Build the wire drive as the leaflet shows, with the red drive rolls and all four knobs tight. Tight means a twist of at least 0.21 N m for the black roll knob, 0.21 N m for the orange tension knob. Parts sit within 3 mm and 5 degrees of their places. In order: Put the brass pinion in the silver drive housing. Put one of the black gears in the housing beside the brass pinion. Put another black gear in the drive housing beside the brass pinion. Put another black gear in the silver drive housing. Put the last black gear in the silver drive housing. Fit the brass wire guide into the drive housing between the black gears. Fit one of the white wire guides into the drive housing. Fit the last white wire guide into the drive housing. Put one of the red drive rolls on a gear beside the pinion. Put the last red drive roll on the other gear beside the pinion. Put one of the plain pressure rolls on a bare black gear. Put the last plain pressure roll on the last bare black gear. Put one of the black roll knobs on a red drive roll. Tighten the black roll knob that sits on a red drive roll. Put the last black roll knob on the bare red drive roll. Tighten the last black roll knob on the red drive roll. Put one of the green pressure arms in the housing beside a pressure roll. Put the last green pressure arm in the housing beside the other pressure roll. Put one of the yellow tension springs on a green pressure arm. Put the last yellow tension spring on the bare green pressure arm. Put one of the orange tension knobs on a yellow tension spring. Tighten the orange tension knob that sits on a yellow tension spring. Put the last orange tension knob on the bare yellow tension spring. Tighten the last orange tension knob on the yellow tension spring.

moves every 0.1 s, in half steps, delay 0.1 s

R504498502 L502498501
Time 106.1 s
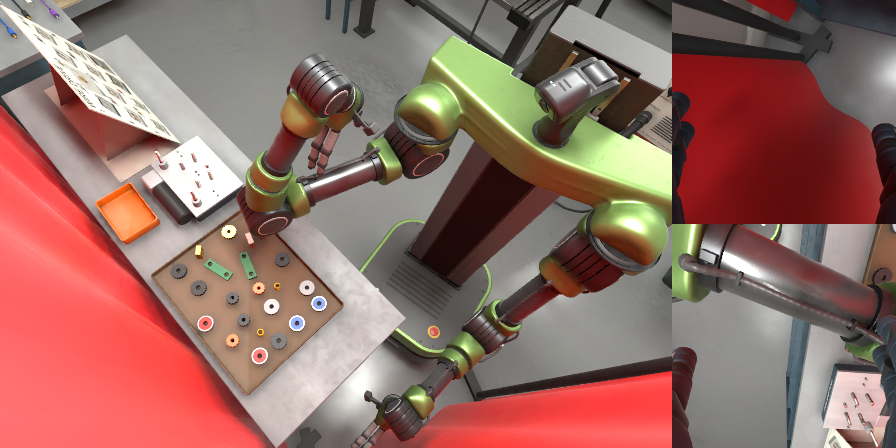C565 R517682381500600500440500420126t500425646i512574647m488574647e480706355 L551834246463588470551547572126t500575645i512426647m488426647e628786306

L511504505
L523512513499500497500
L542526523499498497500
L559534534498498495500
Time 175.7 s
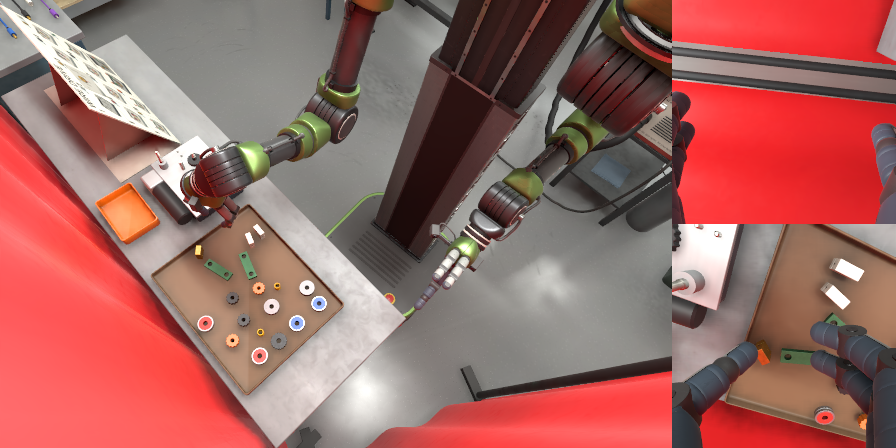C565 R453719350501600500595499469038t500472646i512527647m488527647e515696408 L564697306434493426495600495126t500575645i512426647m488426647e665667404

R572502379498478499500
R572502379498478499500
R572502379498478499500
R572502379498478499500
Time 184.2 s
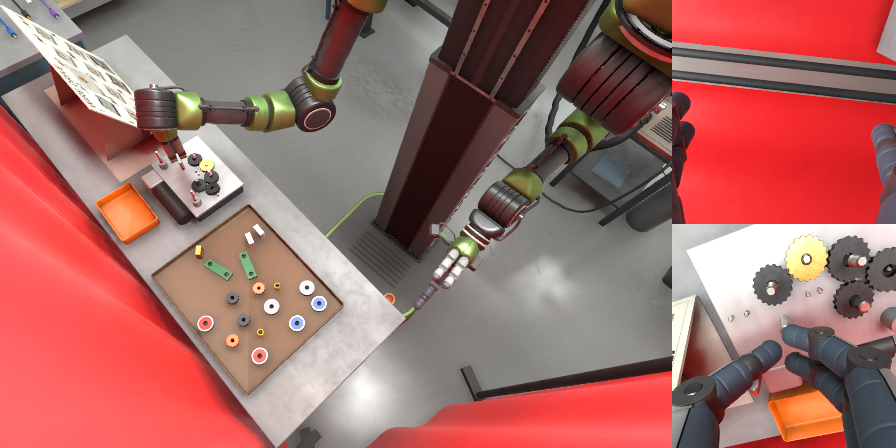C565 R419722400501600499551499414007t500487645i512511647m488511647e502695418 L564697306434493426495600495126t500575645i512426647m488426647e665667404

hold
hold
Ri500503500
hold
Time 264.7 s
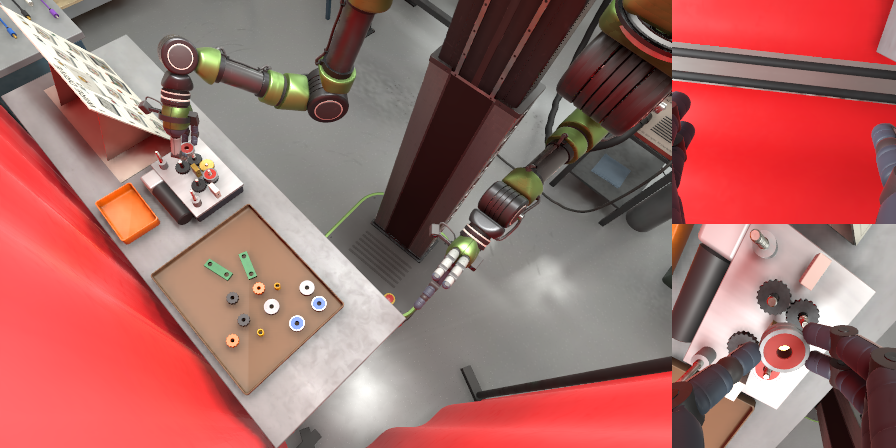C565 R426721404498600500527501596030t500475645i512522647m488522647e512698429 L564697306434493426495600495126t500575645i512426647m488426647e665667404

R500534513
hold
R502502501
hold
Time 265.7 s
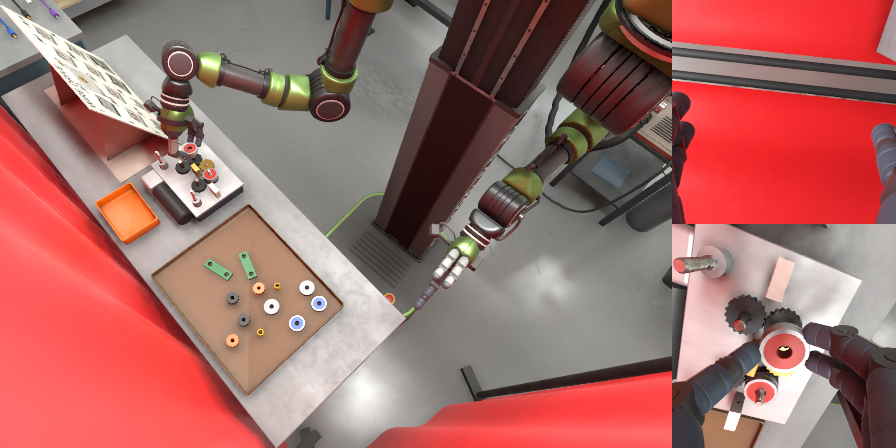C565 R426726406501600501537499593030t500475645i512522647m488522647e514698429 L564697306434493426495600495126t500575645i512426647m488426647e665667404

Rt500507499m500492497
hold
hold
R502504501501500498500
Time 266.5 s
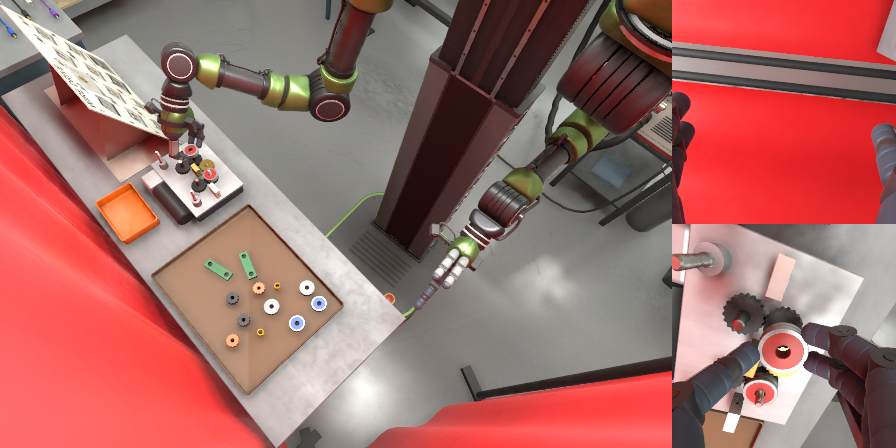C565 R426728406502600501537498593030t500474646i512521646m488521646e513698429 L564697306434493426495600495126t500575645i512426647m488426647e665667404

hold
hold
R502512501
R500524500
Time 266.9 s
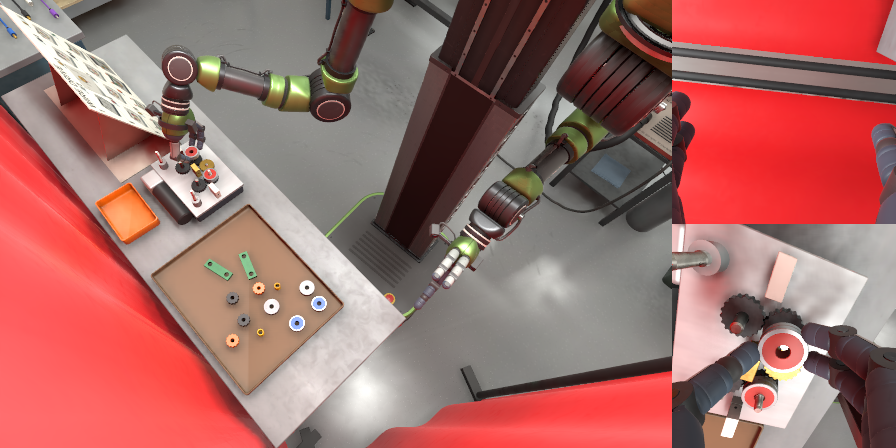C565 R426729406502600501537498593030t500474646i512521646m488521646e514698429 L564697306434493426495600495126t500575645i512426647m488426647e665667404

R502532501
R502526501t500509497m500494498
R502516501
hold
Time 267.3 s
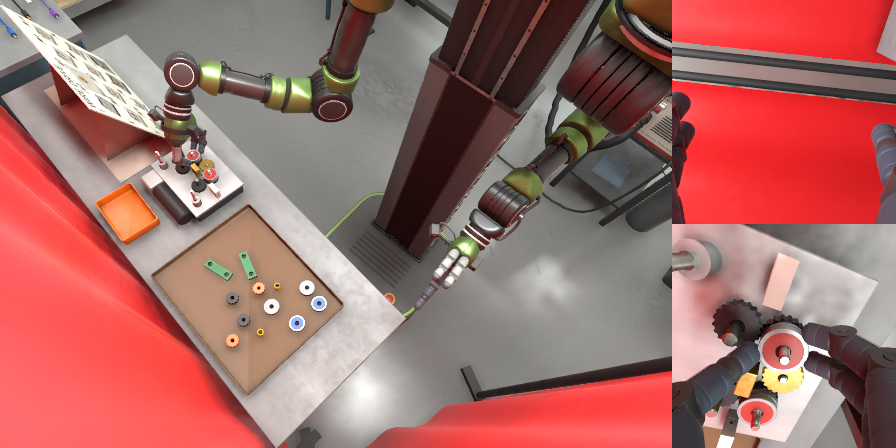C565 R426734406502600501537498593029t500475645i512521646m488521646e515698429 L564697306434493426495600495126t500575645i512426647m488426647e665667404

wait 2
Rt500506499i500495499m500495499
Rt500502500i500498500m500498500
Rt500499500i500501500m500501500
Rt500498500i500502500m500502500
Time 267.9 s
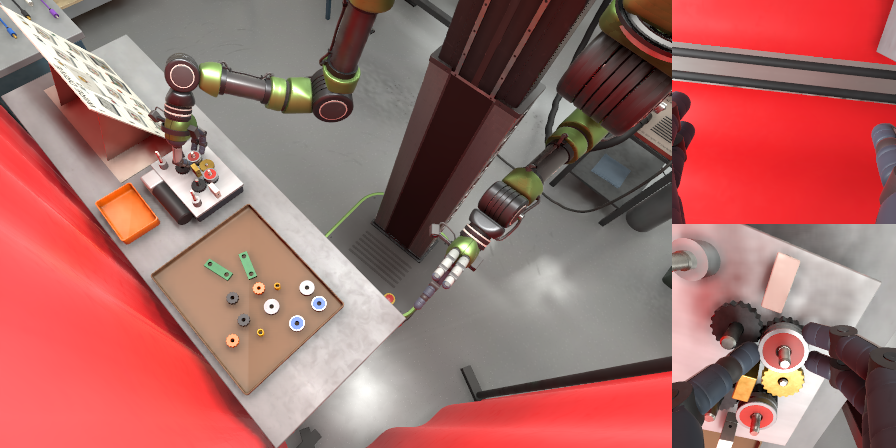C565 R426734406502600501537498593031t500474646i512522647m488522646e515698429 L564697306434493426495600495126t500575645i512426647m488426647e665667404

Rt500497500i500503500m500503500
hold
Ri500502500m500502500
Rt500501500i500503500m500502500
Rt500501500m500502500
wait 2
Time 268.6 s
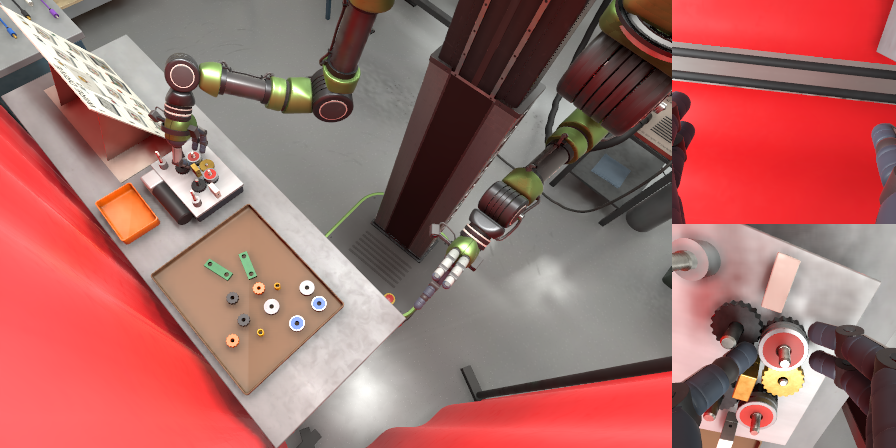C565 R426734406502600501537498593038t500472646i512527647m488526646e515698429 L564697306434493426495600495126t500575645i512426647m488426647e665667404

R500480500t500498500i500502500m500502500
R503458497502498501500m500502500
R518438481502490501500
R538434461500478500500
R562454435500462500500
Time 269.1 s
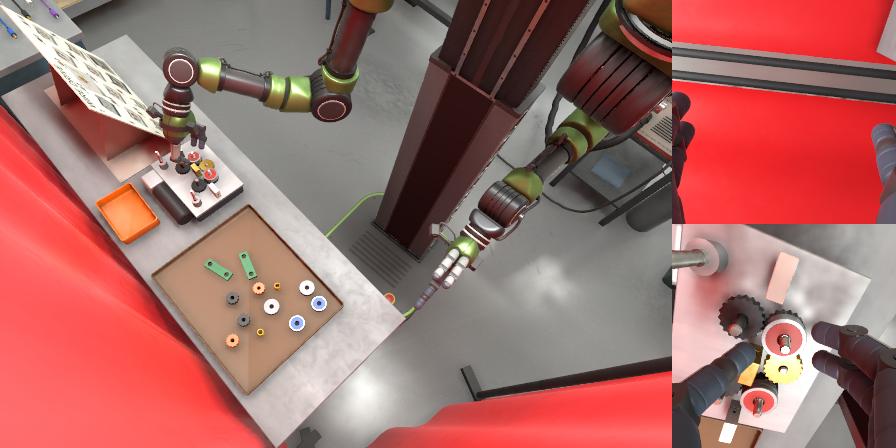C565 R428727404502600502534497594041t500470646i512528647m488528646e514698429 L564697306434493426495600495126t500575645i512426647m488426647e665667404

R577480417500452500500
R587502406500444500500
R591508403498442499500
R593512402498442499500
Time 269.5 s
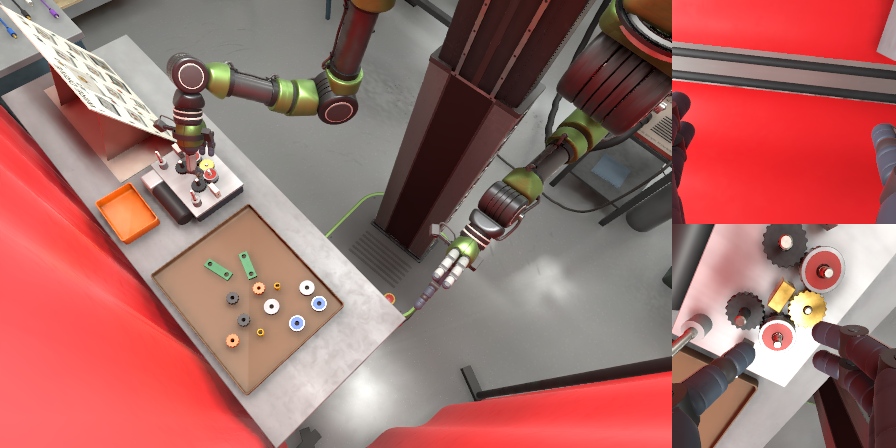C565 R440724390500600503506497600041t500470646i512528647m488528646e519699428 L564697306434493426495600495126t500575645i512426647m488426647e665667404

R591512401498442499500
R591512401498442499500
R591512401499442497500
R591512403499442497500
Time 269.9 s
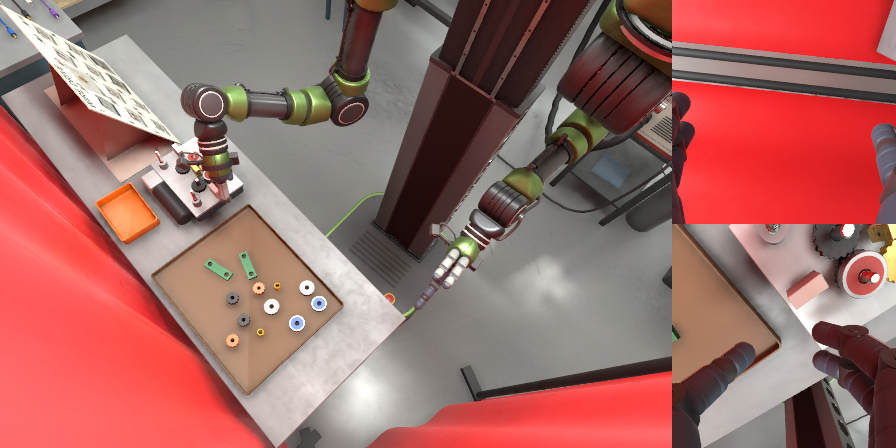C565 R456726373499600503472497596041t500470646i512528647m488528646e523699427 L564697306434493426495600495126t500575645i512426647m488426647e665667404

R591512401498442499500
R591512401496442499500
R591512401496442499500
R591512401499442497500
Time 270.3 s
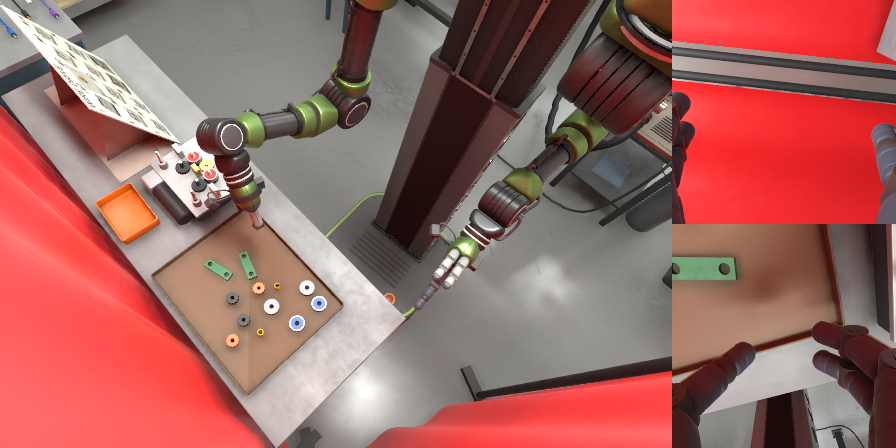C565 R470728359499600503444497583041t500470646i512528647m488528646e523699425 L564697306434493426495600495126t500575645i512426647m488426647e665667404

R591512401499444497500
R591510401498444499500
R591510403498442499500
R589510402498442499500
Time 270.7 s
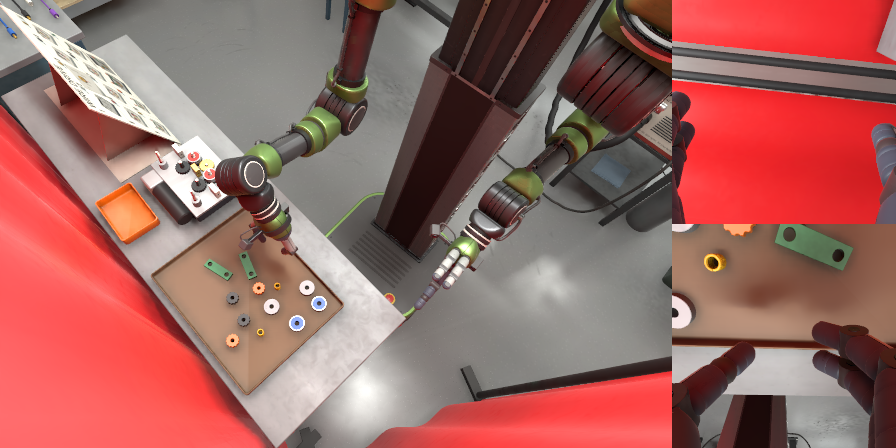C565 R488730339498600502417498556041t500470646i512528647m488528646e520698416 L564697306434493426495600495126t500575645i512426647m488426647e665667404

R585512407499446497500
R570520425499458497500
R548526449499470497500
R524522475
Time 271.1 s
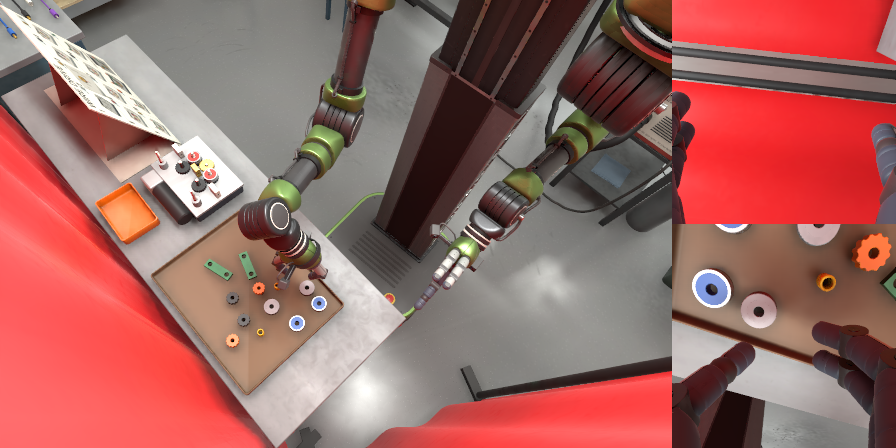C565 R501733324498600501404498529041t500470646i512528647m488528646e519695405 L564697306434493426495600495126t500575645i512426647m488426647e665667404

hold
R503502499498498499500
hold
hold
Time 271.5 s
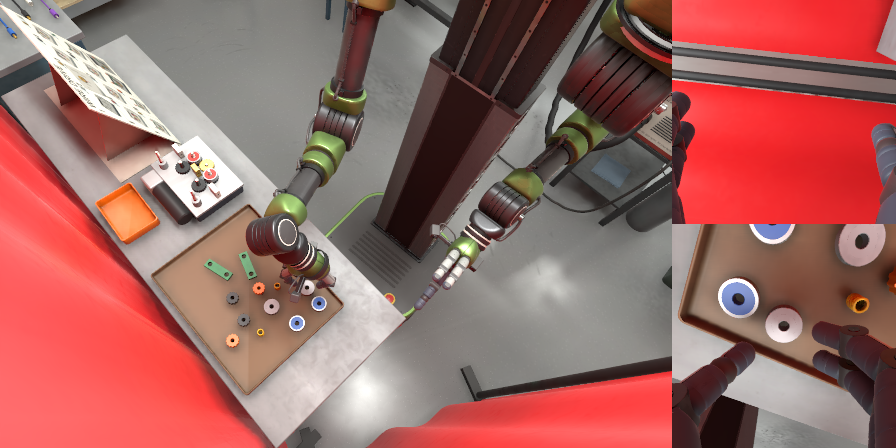C565 R503735322499600501403499524041t500470646i512528647m488528646e519695404 L564697306434493426495600495126t500575645i512426647m488426647e665667404

R501518503
R501538503
R501554503
R499556502
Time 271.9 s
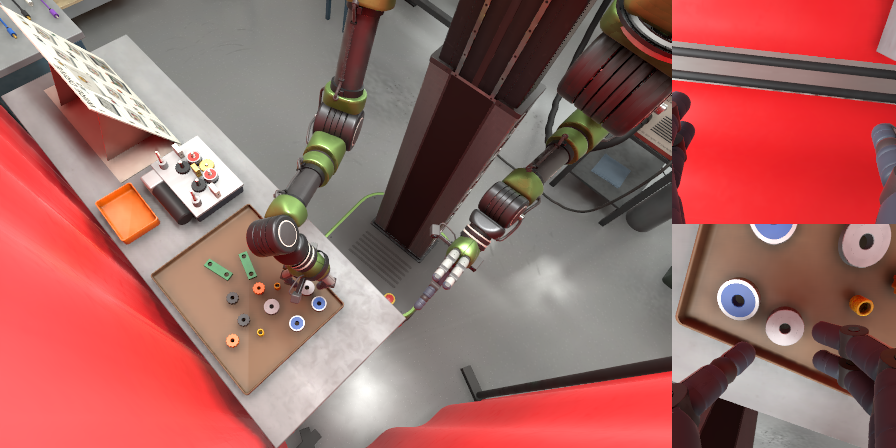C565 R504739322499600501403499524041t500470646i512528647m488528646e519696405 L564697306434493426495600495126t500575645i512426647m488426647e665667404

R499548502
R499536502
R501520503
hold
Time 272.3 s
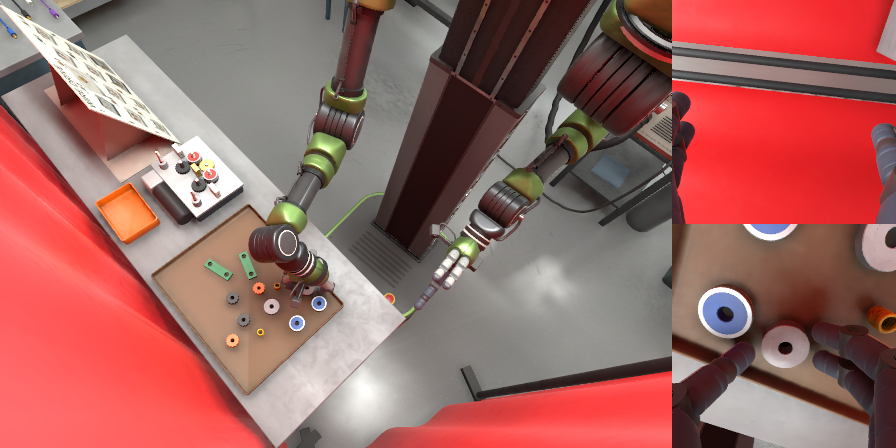C565 R503747322499600501403499524041t500470646i512528647m488528646e519696406 L564697306434493426495600495126t500575645i512426647m488426647e665667404

hold
hold
Rt500505500i500494499m500495500
hold
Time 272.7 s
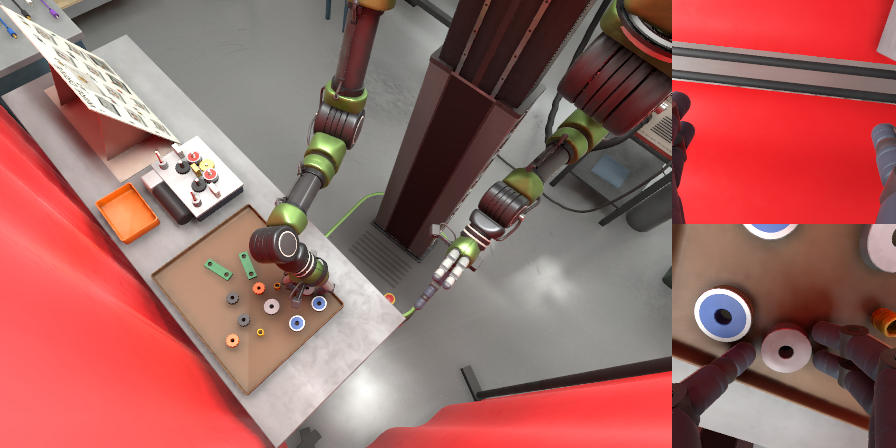C565 R503747322499600500403499524040t500471645i512528647m488528646e519696406 L564697306434493426495600495126t500575645i512426647m488426647e665667404

Ri500494500
Rt500505500i500495500m500495500
Rt500505500i500499500m500495500
Rt500500499i500501500m500499500
R499502502t500503499i500497499m500499499
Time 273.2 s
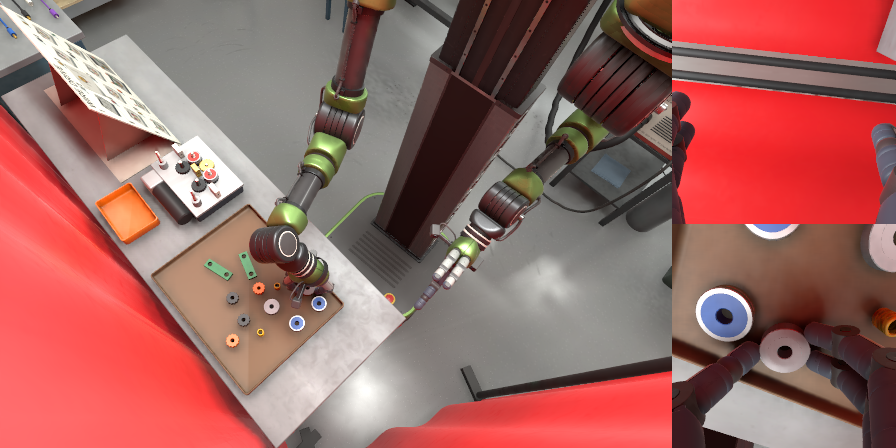C565 R504747322499600500403499524032t500474646i512524647m488523647e519696406 L564697306434493426495600495126t500575645i512426647m488426647e665667404

Rt500507498i500494498m500496498
Rt500510498i500492498m500494498
hold
R499494502t500508498
R499480502m500494499
R496456505495496502500
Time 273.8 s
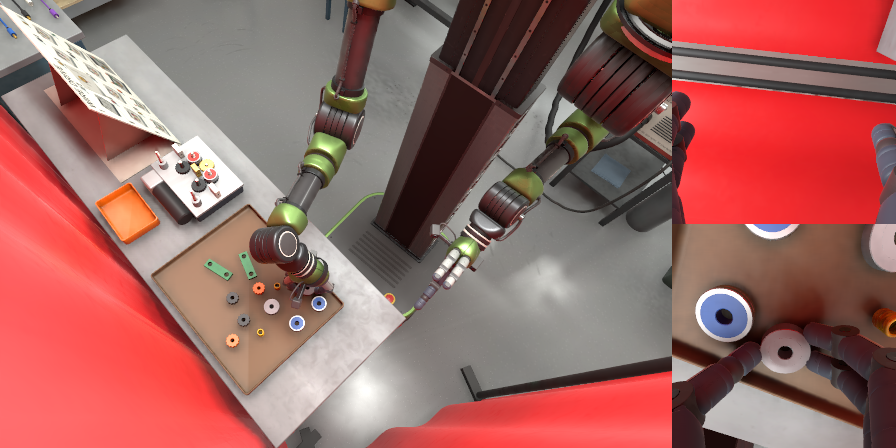C565 R504747322499600501403499524030t500476645i512522646m488523646e519696406 L564697306434493426495600495126t500575645i512426647m488426647e665667404

R490432511488486504500
R477428528472470511500
R461444543451452525500
R450466556439440539500
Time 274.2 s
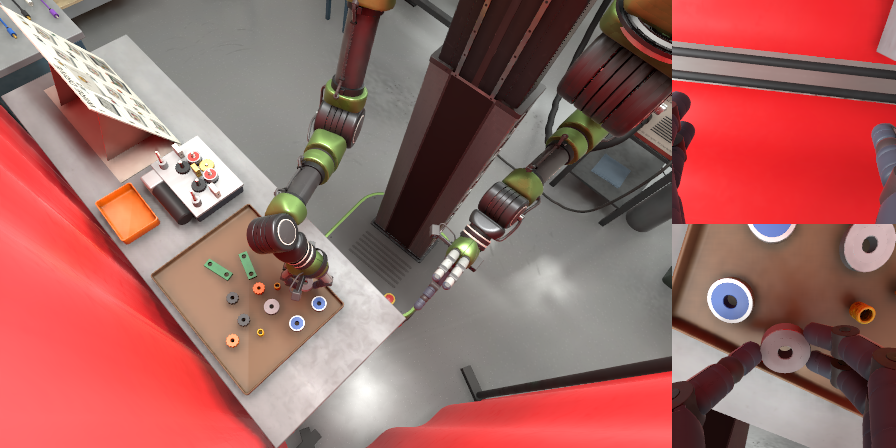C565 R502738323497600494402498517030t500476645i512522646m488523646e520696408 L564697306434493426495600495126t500575645i512426647m488426647e665667404

R445482563434434553500
R439488567449430564500
R432490571471424573500
R424490574495422579500
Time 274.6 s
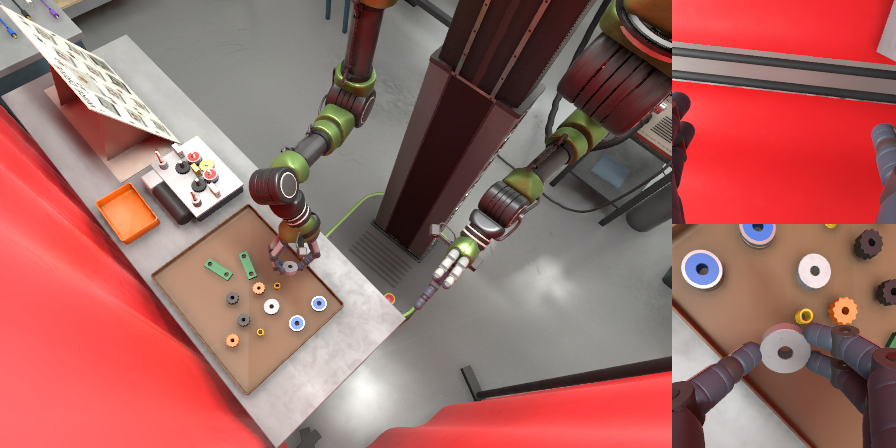C565 R490733334478584451408465481030t500476645i512522646m488523646e530700432 L564697306433493426495600495126t500575645i512426647m488426647e665667404

R420488575515424582500
R419488577530426581500
R418486574542428577500
R416486574553428570500
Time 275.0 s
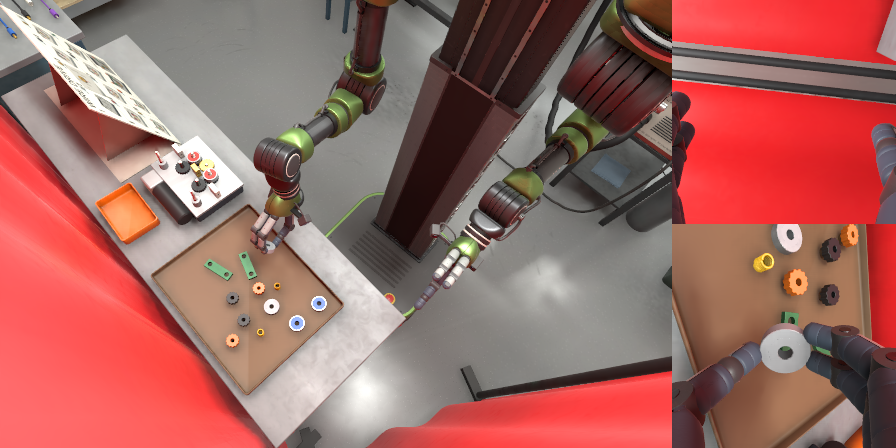C565 R476731347465575443451434443030t500476645i512522646m488523646e534699438 L564697306434493426495600495126t500575645i512426647m488426647e665667404

R416488574562428563500
R416486574570428553500
R415484571573426544500
R413484570576422532500
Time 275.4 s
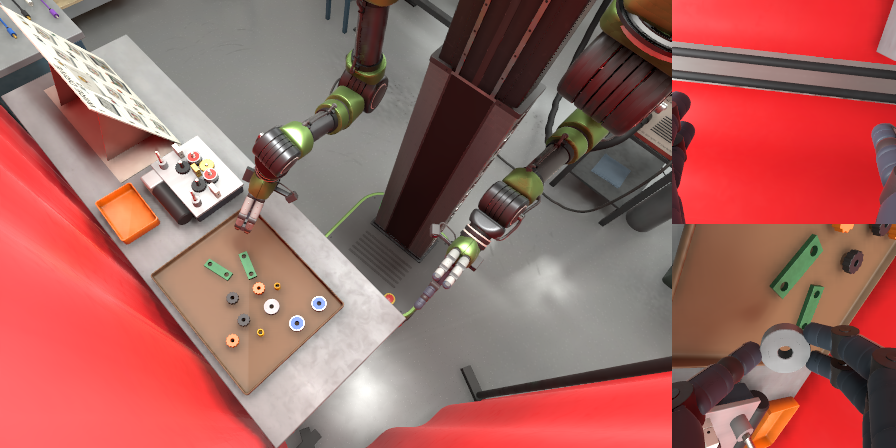C565 R462729360460580454506452412030t500476645i512522646m488523646e534699436 L564697306434493426495600495126t500575645i512426647m488426647e665667404

R413484569577418517500
R413484569575416504500
R413484569570412489500
R414486567561410478500
